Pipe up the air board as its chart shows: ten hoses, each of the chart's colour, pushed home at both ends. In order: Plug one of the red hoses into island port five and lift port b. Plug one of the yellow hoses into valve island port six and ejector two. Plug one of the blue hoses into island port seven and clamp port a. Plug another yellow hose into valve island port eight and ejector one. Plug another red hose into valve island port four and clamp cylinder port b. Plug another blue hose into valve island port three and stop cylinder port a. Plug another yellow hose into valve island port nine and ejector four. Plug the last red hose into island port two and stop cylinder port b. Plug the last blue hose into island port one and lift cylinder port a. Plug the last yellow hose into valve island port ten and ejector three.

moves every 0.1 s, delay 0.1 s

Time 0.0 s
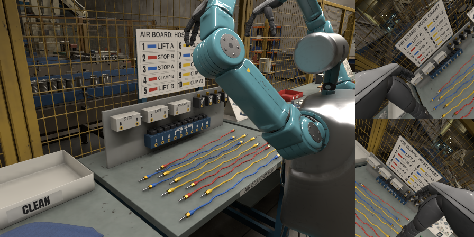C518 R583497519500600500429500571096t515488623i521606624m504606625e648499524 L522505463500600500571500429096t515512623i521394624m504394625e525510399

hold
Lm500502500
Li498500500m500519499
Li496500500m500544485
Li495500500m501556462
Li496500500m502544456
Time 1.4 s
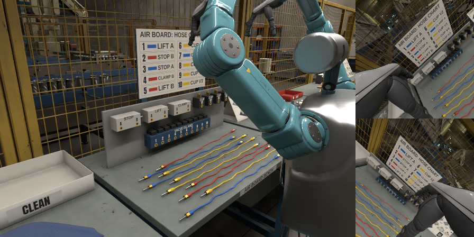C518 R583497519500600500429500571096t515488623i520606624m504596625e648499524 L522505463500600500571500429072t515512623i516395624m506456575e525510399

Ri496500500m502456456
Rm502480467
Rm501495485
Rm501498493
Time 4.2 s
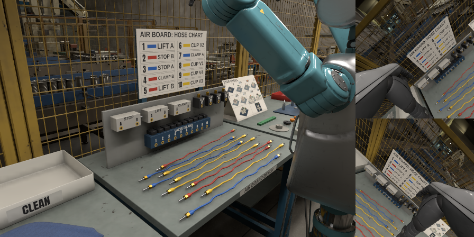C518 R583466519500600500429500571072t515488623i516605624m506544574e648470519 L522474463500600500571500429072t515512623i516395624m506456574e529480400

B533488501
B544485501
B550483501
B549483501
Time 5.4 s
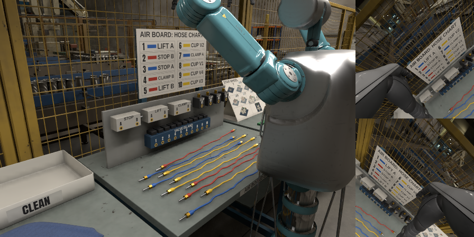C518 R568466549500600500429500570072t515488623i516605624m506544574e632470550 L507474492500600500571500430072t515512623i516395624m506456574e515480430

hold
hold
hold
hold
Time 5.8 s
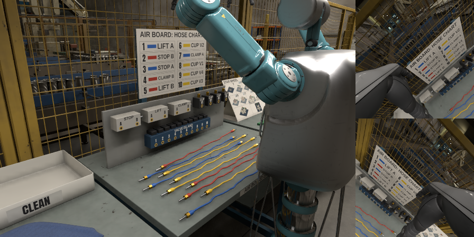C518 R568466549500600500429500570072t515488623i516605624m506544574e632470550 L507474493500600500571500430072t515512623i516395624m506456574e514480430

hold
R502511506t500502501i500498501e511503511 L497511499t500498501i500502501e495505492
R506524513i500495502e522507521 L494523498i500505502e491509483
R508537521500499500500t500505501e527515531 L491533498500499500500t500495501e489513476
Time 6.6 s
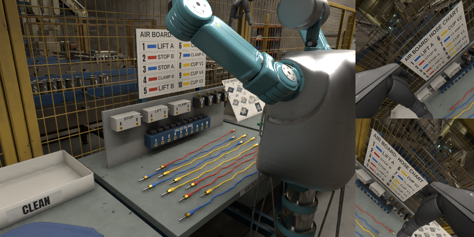C518 R572488562500600500428500569062t515494624i516597626m506544574e645478565 L501494492500600500572500431062t515506624i516403626m506456574e508489419

R511547527500499500500t500505500i499495500 L488544498500499500500t500495500i500505500
R511548527500499500500t500508499i500495500 L488545498500499500500t500492499i500505500
R510548527i500494498 L488545498i500506498
R510548527500499500500t500507494i500496497 L488545497500499500500t500493494i500505496
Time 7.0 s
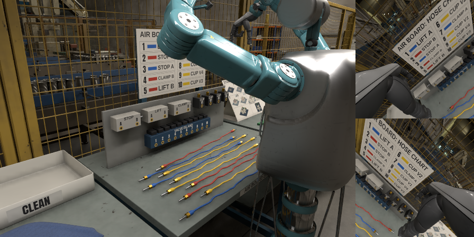C518 R576508573500600500427500568051t516501625i515592625m506544574e656490576 L496513491500600500573500432051t516499625i516408625m506456574e503499412

R510548527i500495492e524528512 L488545497i499506492e496521484
R511548527500499500500t500504493i500495492 L488544497500499500500t499496493i499504492
R511548526t500505491i500494489 L488544497t499495491i499506489
R510548527500499500500t500506491 L487545498500499500500t500494491
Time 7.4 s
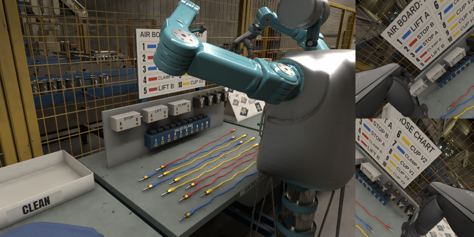C518 R581529585500600500426500567041t516508618i516584617m506544574e665503582 L491532490500600500574500433041t515492618i515416617m506456574e501509406

R510548527t500508490i500494492 L487545498t501492490i501504493
R510548527500499500500 L488545498500499500500i501504495
R510548526t501506496i501493497 L488544498t501494496i501507497
R511548527500499500500i501496499e517518498 L488544497500499500500i501504499
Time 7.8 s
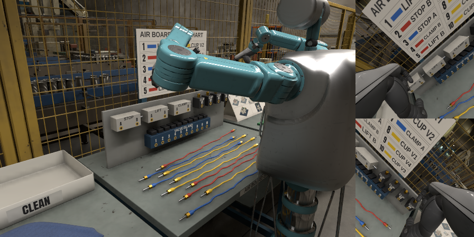C518 R585549596500600500425500566029t516516607i516577608m506544574e674515584 L485551489500600500575500434030t516484607i516422608m506456574e500518401

R510548527t501505499i501495499 L488545497t501495499i501505500e501514491
R509548525500499500500i500495500 L489546498500499500500i501505500e500513494
R508551522t500506500i500495500 L490547498t500494500e500511496
R506553520t501508500i501495500 L491550499501499500500t500492500i500505500
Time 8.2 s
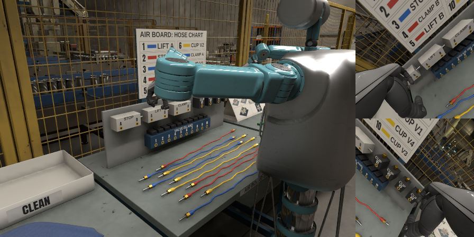C518 R589570607500600499424501565021t517521606i517571608m506544574e680523584 L481571488500600499576500435021t517479606i517429608m506456574e500524399

R503553516501499501500i501495500 L493551499501499500500t501493500i500505500
R500554512t500501500i500499500 L496553500500499500500t500498500i500505500
R498554509500499500500t500500499i501494498m500500498 L498554501500499500500
R496555506500499500500t500497500i500498500m500499500 L500555501t500501500
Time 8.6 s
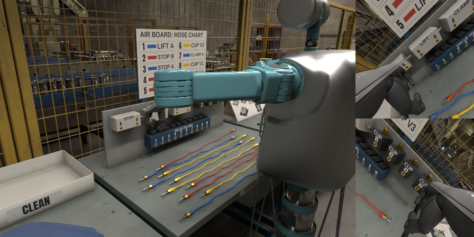C518 R590593613500600500423500564013t517527607i517567608m506544574e680530584 L478593488500600500576499436012t517472606i517434608m506456574e500530399

R495555504t500502500i500499500 L501555501500499501500t501498500i500501500
R495553501t501507498i501494498m500500499e482516504 L502553502t500500499i500502499e495515516
R494549500500499500500t500501500i500500501m500501500 L503549503501499500500t500495498i501507498m500500497
R495540498t500502499i500497499 L503540504t500500499i500501500m500501500
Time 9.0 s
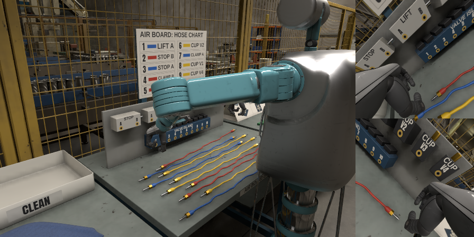C518 R588616615500600500423501563008t518530606i518562606m506543573e673537586 L479616488500600499577500437011t517472606i518436607m506456574e498537404

R496530496t500498501i499503501m500500501 L504530503t501496499i501503499m500500499
R498516497t500500501 L503516502t500501501i499497501m500500502
L501505501
R500500500i500501501 Li499497501
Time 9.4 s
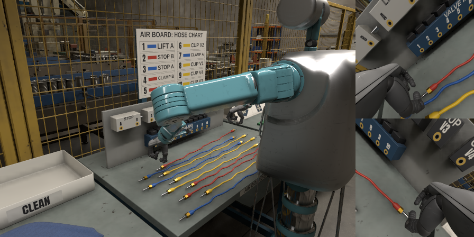C518 R586626613501600500422501563009t518530606i518564607m506544574e668543587 L480626490500600500578500437008t517470606i518437607m506457574e497543409

hold
hold
hold
L501503509t500503500i500497500
L503505518500501501500
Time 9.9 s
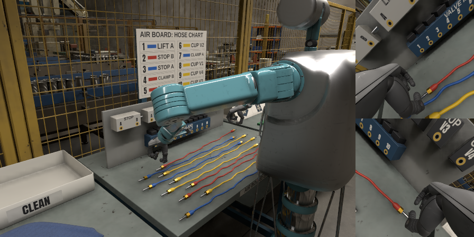C518 R586626613500600500422501563010t518530607i518565608m506544574e668543587 L480626490500600500578500437010t517471606i518435608m506456574e497543409

L505507522500502501500t499508500i499492500
L505507521500502501500t500503500i500498500
L504509517t499507500i499494500
L503510512t498510503i498491502
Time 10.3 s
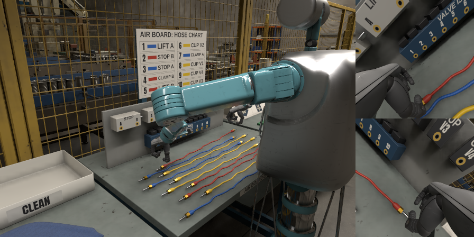C518 R586626613501600500422501563010t518530607i518565608m506544574e668543587 L481629499499600500576501435019t517477606i517430608m506456574e496546417

L502512507501501500500t498514510i498485510
L502513504t499512512i499487512
L500509502
L499503502t498503504
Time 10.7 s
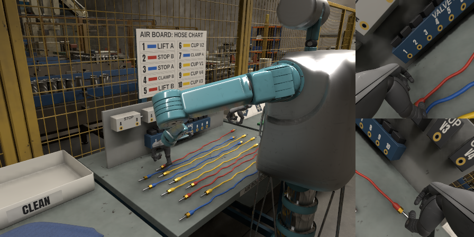C518 R586626613500600500422501563010t518530607i518565608m506544574e668543587 L482634502499600501575502434042t515491617i515413619m506456574e496550422

L496501505t501502502e499498507
L493502509t500501501e499498511
L491501511
L490501511
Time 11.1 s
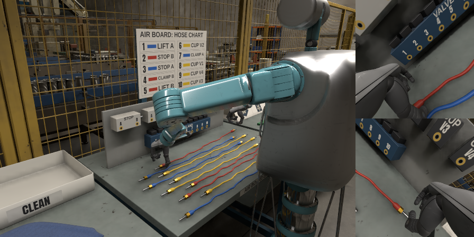C518 R586626613500600500422501563010t518530607i518565608m506544574e668543587 L480634505499600501575501434044t514494619i515413620m506456574e496549425

L490501511
L491500510500500501500
L495494504t501499500
L499487498t501497498i500502496
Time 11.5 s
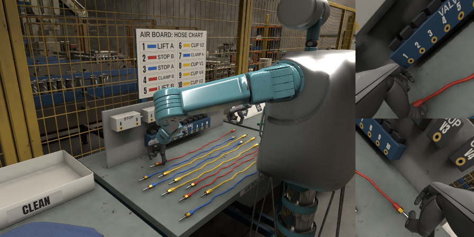C518 R586626613501600500422501563010t518530607i518565608m506544574e668543587 L476634508499600500576501435043t515493619i515414620m506456574e496549428

L500486492500503500500t500495492i500504492
L498489488500506500500t501493489i501507489
L496493487500508500500t500493491i500504493
L496495488499508499500t501494494i501506495
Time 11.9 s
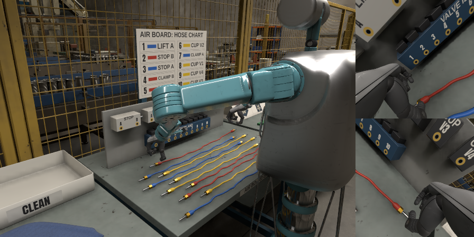C518 R586626613500600500422501563010t518530607i518565608m506544574e668543587 L476629505499600501572502430034t515487611i516420611m506456574e495546424

L497495487499508499500t501491497i501509498
L497495487499508499500t501494498i501511498
L497495488500508500500t501490499i501510499
L497496489500507500500t502491500i501505500
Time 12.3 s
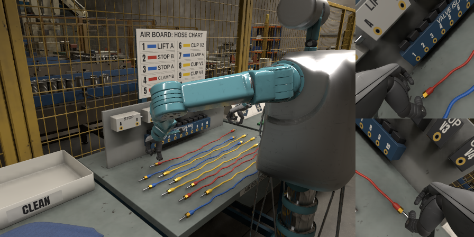C518 R586626613500600500422501563010t518530607i518565608m506544574e668543587 L475627499500600500563500422021t516479606i517430608m506456574e495543418

L498498493500504499500t501497501i500501500
Lt500501499i501504498m500500498
Lt499504500i500502500m500500499
Lt500498499m500500501
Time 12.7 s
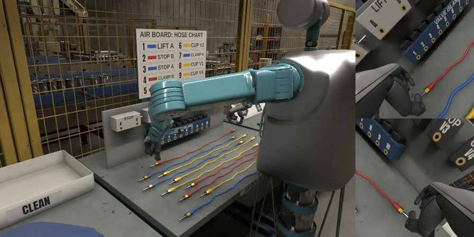C518 R586626613500600500422501563010t518530607i518565608m506544574e668543587 L474626497500600500559500419014t517474606i518434607m506456574e496541415

Lm500500501
Lt501496500
R497504496 L502504503t500496499i501506498m500500498
R493512490500502501500 L507512508500498501500t500499500i500502499m500499500e499505513
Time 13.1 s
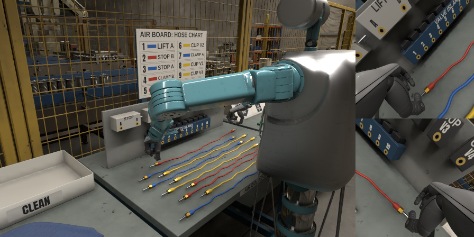C518 R586627613500600500422501563010t518530607i518565608m506544574e668544587 L474627497500600500559500419010t517471606i518436608m506457574e496541415

R490519486501503501500 L511519511500497501500t500496498i501505498m500500498e500511516
R490521486 L511520511500497500500t500501501i499497501m500500501e501515515
R493519489500502500500 L508520508
R496517493 L505518505
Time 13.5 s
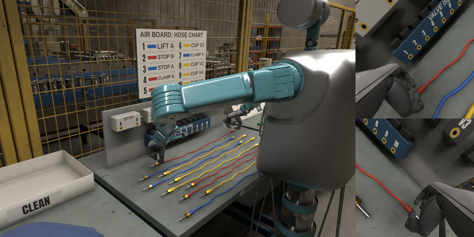C518 R582635607500600500424500565010t518530607i518565608m506544574e663549586 L478635501500600500562500422008t517470606i518437607m506457573e496547421

R498513497 L503513502
hold
hold
R500501500
Rt500505500i500495500 Lt500495500i500504501
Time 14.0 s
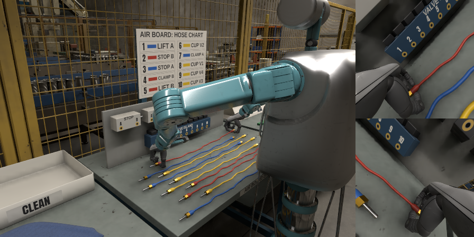C518 R581638607500600500425500566009t518530607i518565608m506544574e662551586 L479638502500600500562500421010t517471606i518435607m506457574e496549422

hold
Li500505501
Rt500499500i500499500 Li500505500
Rt500500499i500498499m500500499 Lt500501499i500501499
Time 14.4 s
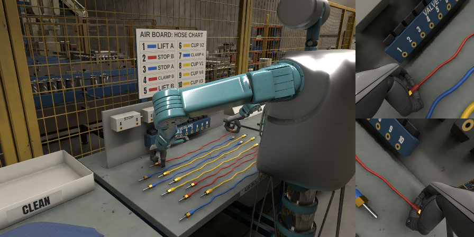C518 R581638607500600500425500566004t517533607i518561608m506543574e662551586 L479638502500600500562500421004t517467607i518439608m506457574e496549422

Rt501501498i501497498m500500497 Lt501499498i501503498m500500497
hold
R500499500t501505498i501495498m500500497 L500500500t501495498i501505498m500500497
R500492500t501510496i502490496m500500497 L500493500t501489496i502510496m500500497
